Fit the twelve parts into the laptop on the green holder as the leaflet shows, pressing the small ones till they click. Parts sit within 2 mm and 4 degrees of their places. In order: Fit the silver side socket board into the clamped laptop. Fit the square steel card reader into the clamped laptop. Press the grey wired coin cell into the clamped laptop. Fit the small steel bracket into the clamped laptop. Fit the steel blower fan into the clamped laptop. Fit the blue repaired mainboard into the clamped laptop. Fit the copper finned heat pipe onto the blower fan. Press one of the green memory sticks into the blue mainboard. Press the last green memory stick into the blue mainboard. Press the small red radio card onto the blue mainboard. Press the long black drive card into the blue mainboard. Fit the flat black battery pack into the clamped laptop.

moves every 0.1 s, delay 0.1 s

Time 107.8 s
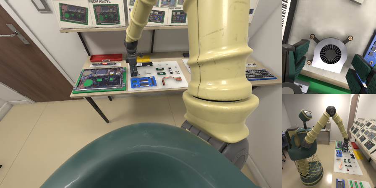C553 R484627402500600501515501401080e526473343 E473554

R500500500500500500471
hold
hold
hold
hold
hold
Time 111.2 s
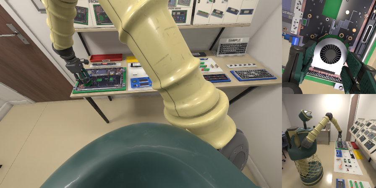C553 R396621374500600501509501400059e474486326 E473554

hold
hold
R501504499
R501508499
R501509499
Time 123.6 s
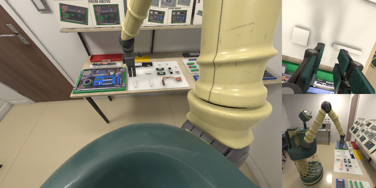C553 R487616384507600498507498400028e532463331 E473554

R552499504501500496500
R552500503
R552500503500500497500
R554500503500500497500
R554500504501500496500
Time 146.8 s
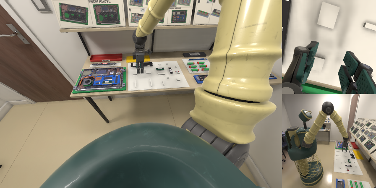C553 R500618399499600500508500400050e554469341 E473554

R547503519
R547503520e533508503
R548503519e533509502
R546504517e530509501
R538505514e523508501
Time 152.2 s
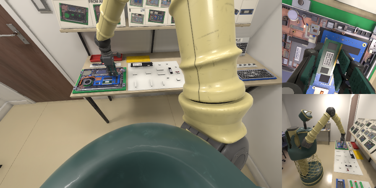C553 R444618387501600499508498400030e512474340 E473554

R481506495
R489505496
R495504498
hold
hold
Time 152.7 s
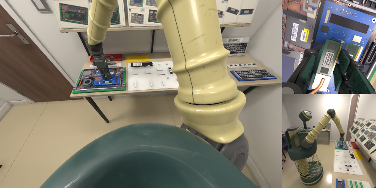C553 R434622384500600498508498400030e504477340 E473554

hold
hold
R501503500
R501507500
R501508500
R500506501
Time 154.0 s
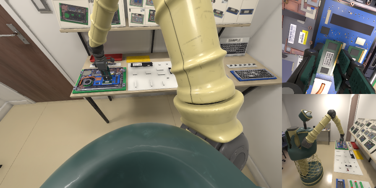C553 R434625385500600499508498400030e503479341 E473554

R500500499500500500506
hold
R500500500
R500499500
R500496500
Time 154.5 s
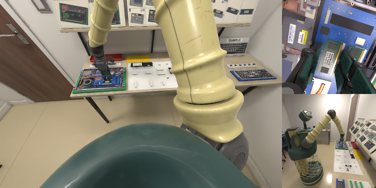C553 R435625385500600498508498400036e503479341 E473554

hold
R499497500
hold
hold
hold
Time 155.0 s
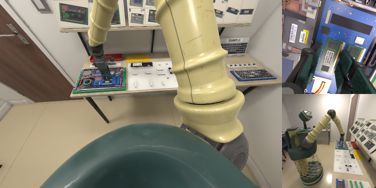C553 R434624385500600498508498400036e503478341 E473554

R501500500501500500472
R501501500502500500464
hold
hold
hold
hold
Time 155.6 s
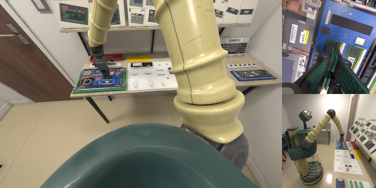C553 R435624385500600500508500400000e503478340 E473554

R500502500
R500504500
R500504500
R500503500
hold
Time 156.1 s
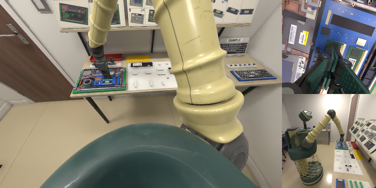C553 R435625385500600500508500400000e502479340 E473554

hold
R500498500
R502495500500501500500
R510491502500503500500
R521489504500506500540
R533491507500510500540
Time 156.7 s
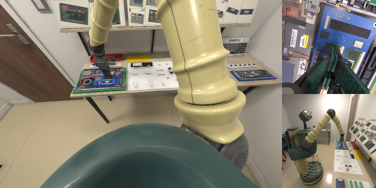C553 R438623386500600500505500400000e504477340 E473554

R542493509499513500540
R549494509499515500529
R554495508499517500500
R555496509500517499500
R554497510500517499500
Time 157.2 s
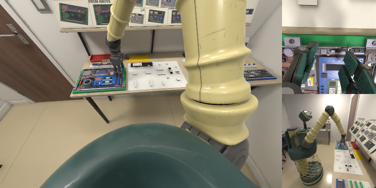C553 R463620390499600499478499402051e518471338 E473554

R554498511499517499500
R555499511499517499500
R555499511500517499500
R554498510500517499500
R554497510500517499500
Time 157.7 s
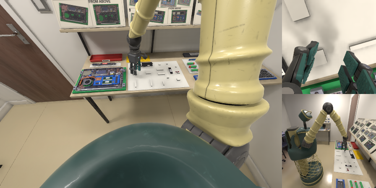C553 R492619396499600498448498414051e532466336 E473554

R555499510499517499500
R555500510499517499500
R554500510500517499500
R554499509500517499500
R555499509500517499500
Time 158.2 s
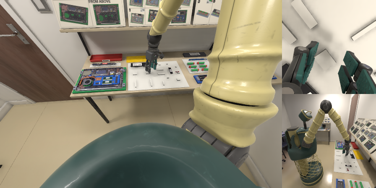C553 R522619401499600497424498435051e547465335 E473554

R555501509500517499500
R554502510500517499500
R554502510500517499500
R554502510499517499500
R553503510499517499500
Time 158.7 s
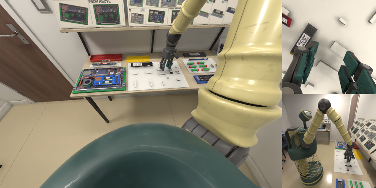C553 R552619406498600497407497463051e560466335 E473554

R550503510500516499500
R543504508500513499500e517507505
R534504507500510499500e513507506
R522506505500507499500e507507506
R512506504500504499500e502505506
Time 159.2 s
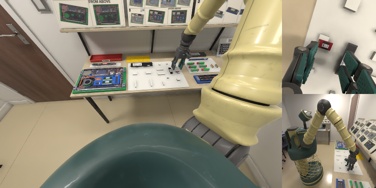C553 R575622411497600496401497487051e571469338 E473554

R505504501e500503504
Re499500501
hold
R499499500
R499500500
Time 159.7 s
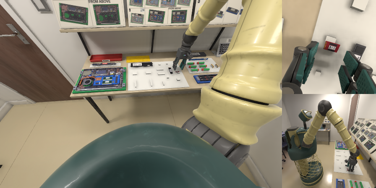C553 R577623411498600497401498489051e572471339 E473554

R499502500499500499500
R499504500498500498500
R499507501498500498500
R499509501499500498500
R500508500
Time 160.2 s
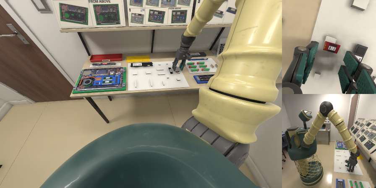C553 R577626412500600494401500489051e569472342 E473554

R500507500
R500504500
R500502500
hold
hold
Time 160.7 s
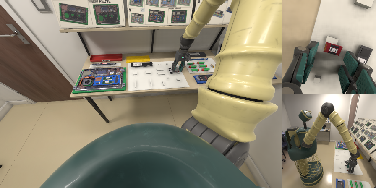C553 R577629412501600494401500489051e568474344 E473554

hold
R500500499500500500471
hold
hold
hold
hold
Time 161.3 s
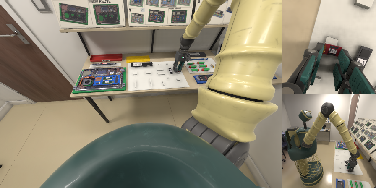C553 R577629412501600494401500489029e568474344 E473554

hold
hold
R499499500500500500490
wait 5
Re507501499
Re517501497
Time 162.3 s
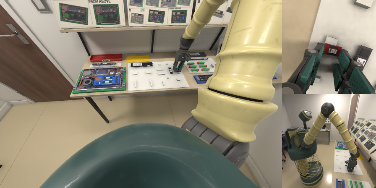C553 R577629412501600494401500489029e568474344 E473554

Re523502496
Re524503495
Re525504495
Re525505495
Re525506495
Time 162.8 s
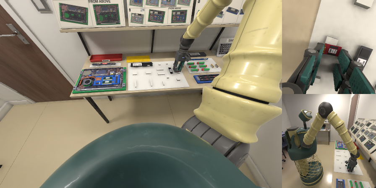C553 R577629412501600494401500489029e579475342 E473554

Re526507495
Re526507495
Re527508496
Re527509495
Re527511495
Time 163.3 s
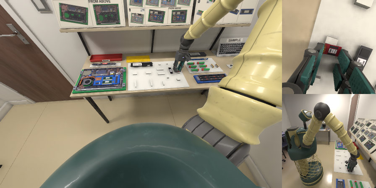C553 R577629412501600494401500489029e593479339 E473554

R500500499e528512495
Re528513495
Re528515495
Re528516495
Re528517495
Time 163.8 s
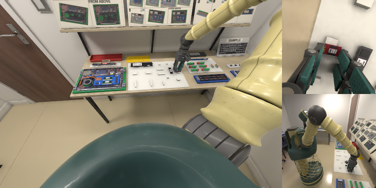C553 R577629412501600494401500489029e608485336 E473554

Re529519495
Re529521495
Re528523495
Re528524495
Re527526495
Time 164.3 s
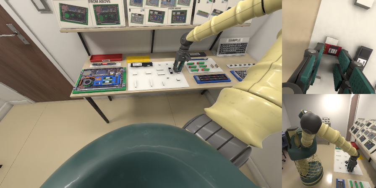C553 R577629412501600494401500489029e624496333 E473554

R499496500e526524494
R500490499e518516493
R495485497e507501493
R486483495501500500500e497492496
R475483493502500500500e491487499
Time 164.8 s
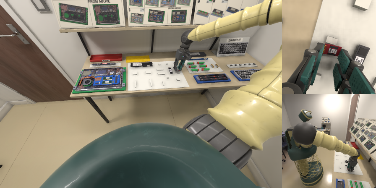C554 R576625411501600494401500489029e634505330 E473554

R464486490503500500500e486486502
R455488489504501500500e482485506
R449490488504501501500e478484509
R447492487504501502500e474483510
R447495487504500502500e471483511
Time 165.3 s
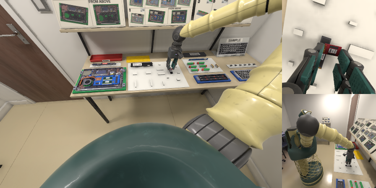C553 R557618407501600500400501490029e625496332 E473554

R447495487504500502500e468482511
R446495486504501502500e464481511
R447496485505501501500e461481511
R447498486505501501500e458482511
R447499487504501502500e455482510
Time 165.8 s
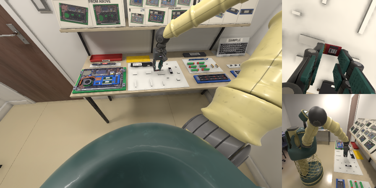C553 R528616399500600508400501492029e605485338 E473554

R446499488504501502500e451483509
R446498487504500502500e449483507
R446498486505500502500e446483504
R446498486505501502500e445485502
R446499487504501501500e444487500
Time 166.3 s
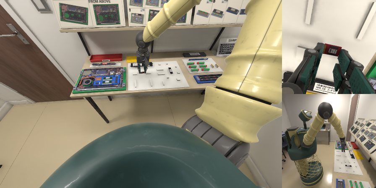C553 R499615392499599517400500493029e577475342 E473554

R446499488504500501500e443489497
R446500488505500502500e442490495
R446500488505501502500e442491493
R446500489504501501500e442494491
R446500488504500501500e443496488
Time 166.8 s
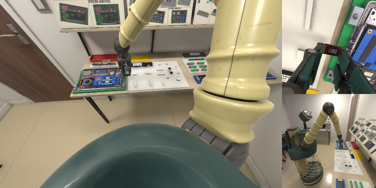C553 R470615385498597525400499494029e545469341 E473554

R447500487505500501500e445497485
R448501486505501502500e446499484
R448502487505501502500e448502483
R449503488504500501500
R450503488504500501500
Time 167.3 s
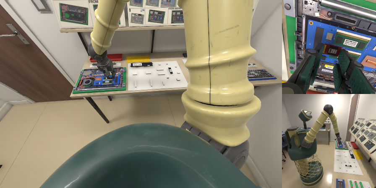C553 R442616379497594533400498496029e515468333 E473554

R455503490504500501500e457506483
R462504491504500501500e465507487
R473505494
R483506496501500501500
R491505498
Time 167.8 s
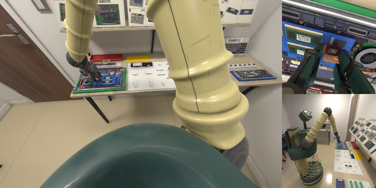C553 R420618374496592539400498496029e494472326 E473554

hold
hold
hold
hold
R499502500501501501500
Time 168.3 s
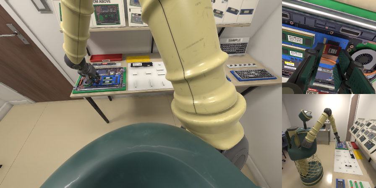C553 R418620373496592539400497496029e491473325 E473554

R499505500502502501500
R500507500502501501500
R499507501
R500505501
R499503501
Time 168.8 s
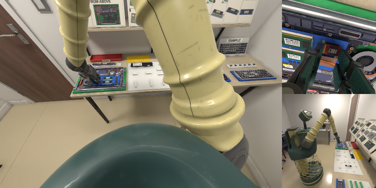C553 R417622373495591541400495497029e487474322 E473554

R499501500
hold
hold
R500501501497499501500
R500501501493498503500
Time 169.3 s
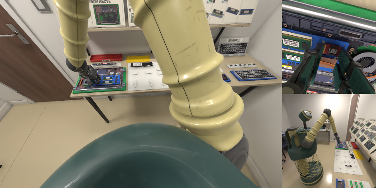C553 R417623374495591541400496497029e486474322 E473554

R500502502490497504500
R500502502491497503500
R500501501495498502500
R499501500498500501500e509505511
R499501500e502503504
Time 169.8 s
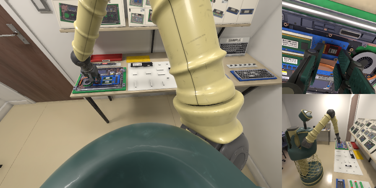C553 R417623374489595528401491494029e500478338 E473554

hold
hold
R499500500
R499500499500500500515
R499500499500500500507
hold
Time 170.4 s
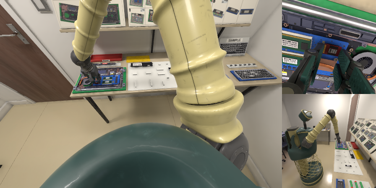C553 R417623374490596528401491494032e501478339 E473554

hold
hold
R500498500
R501496500
R501496500
R500498500
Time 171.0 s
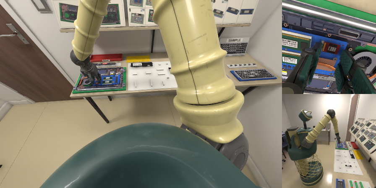C553 R417623374490596528401491494036e501478339 E473554

hold
hold
R500500501500499499471
R500500503500499497500
R500501504499499495500
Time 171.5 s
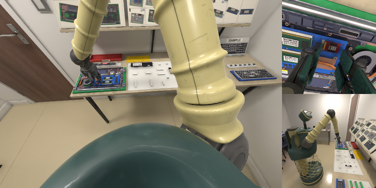C553 R417622374490596528401491494036e501478339 E473554

R500501503499499494500
R500501502499499495500
R499500501499499497500
hold
R500500500500500499500
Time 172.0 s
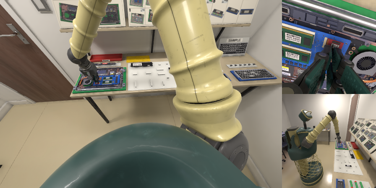C553 R417622376497597526400499492004e501481342 E473554

hold
R500500500500500500495
hold
hold
hold
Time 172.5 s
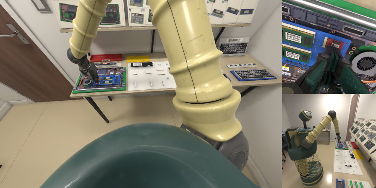C553 R417623376498597526400500492000e501481342 E473554

R499501500
R500503500
R500504500
R500504500
R500503500
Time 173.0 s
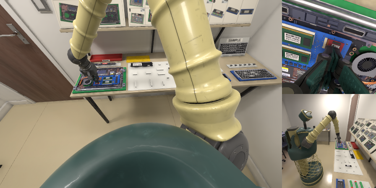C553 R417624376498597526400500492000e500481342 E473554

hold
hold
R500499499e502500501
R502496500e505498501
R510492502e512495502
R520491505499500500540
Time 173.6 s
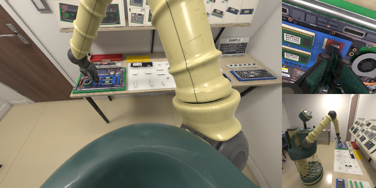C553 R418623376498597526400500492000e501481343 E473554

R532493509498500500540
R540495511498500500540e537493508
R546495512498500500500e543494509
R550495512497500499500e547494509
R552495511497500499500e548495508
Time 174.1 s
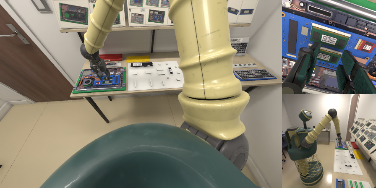C553 R435620381498597523400500492042e518477346 E473554

R552497511497501499500e549497507
R552498512497501499500e550499506
R553498512497500499500e551501505
R553498512498500499500e552502503
R551498511498500499500e551504501
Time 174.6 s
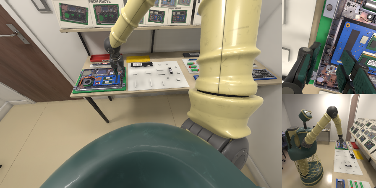C553 R464618387498598518400500492042e545476350 E473554

R550499511497500499500e550506500
R550500512497500499500e549507499
R551501513498500499500e549509497
R552500513498500499500e550510495
R552500513497500499500e549512494
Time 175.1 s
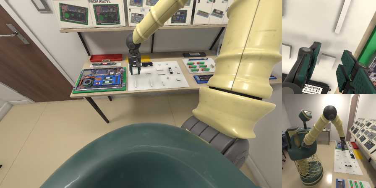C553 R491618393498599513400500492042e574480349 E473554

R551500514497501499500e547513492
R550500515498501499500e546514491
R550499515498500499500e544515489
R551499514497500499500e542515488
R551501513e540516487
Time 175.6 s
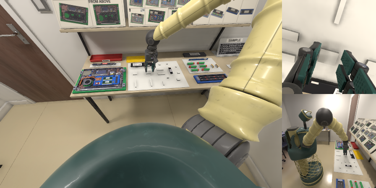C553 R519618401499600508400499492042e601488345 E473554

R551503513498500499500e537516487
R552504513497500498500e534517487
R551504515e531518488
R548504515498500499500e527516489
R540504513498500499500e520512491
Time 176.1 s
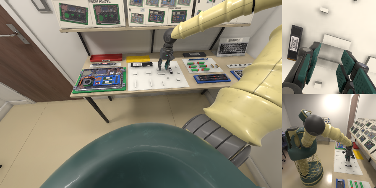C553 R547620408499600503400499492042e622498337 E473554

R531504509e513509494
R520504506499501498500e507506497
R512504504e503503500
R505503502500500499500e501501500
R501500500e500499500
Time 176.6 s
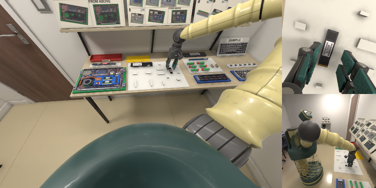C553 R562623412500600500400500492042e630504334 E473554

Re499499500
hold
R500500500
R501504500
R501508500
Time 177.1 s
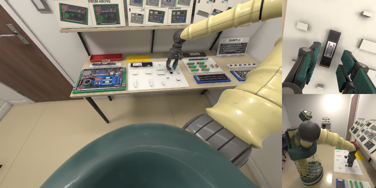C553 R563623412500600500400500492042e630504334 E473554

R501509500
R500508500
R500505499
hold
hold
